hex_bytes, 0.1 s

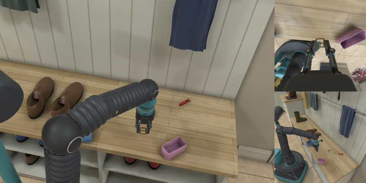R 75 958 733, 0 100 0, 100 0 -5, 27. Camera 1072, 4 71 70, 100 -5 0

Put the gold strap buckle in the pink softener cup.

7D48B78068007F474ED0E
